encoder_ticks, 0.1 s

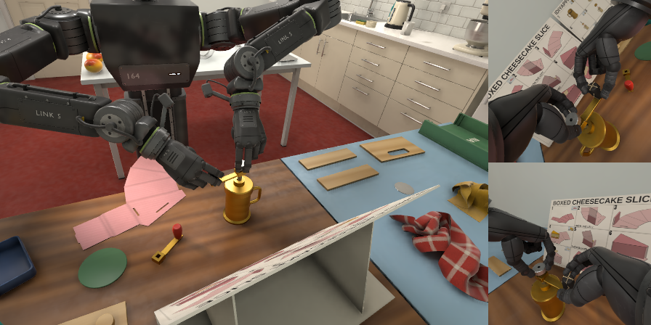R joints 84 32 -94 101 71 -29 73, 523 70 957, -23 67 -71, 94 33 0, 23, tips 13 22 105, 20 57 105, 6 58 105, -8 34 56, -18 33 51. L joints 118 44 -123 119 64 -55 77, 513 134 962, -1 0 -100, -99 16 1, 18, tips 13 -24 104, 20 -54 106, 5 -56 105, -8 -34 51, -17 -33 46. Torso joints 679. Base. Camera 957 -39 1316, -74 30 -59, 33 94 7
3004,2412,979,3197,2861,1717,2884,23,13,22,105,20,57,105,6,58,105,-8,34,56,-18,33,51,3394,2545,645,3408,2775,1420,2923,18,13,-24,104,20,-54,106,5,-56,105,-8,-34,51,-17,-33,46,679,0,0,2048

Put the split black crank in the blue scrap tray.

3003,2412,979,3198,2858,1717,2886,23,12,21,105,20,57,106,5,57,105,-9,34,56,-18,34,50,3403,2517,649,3414,2761,1353,3039,4,14,-39,100,19,-44,103,5,-50,103,-8,-34,50,-17,-33,44,680,0,0,2048
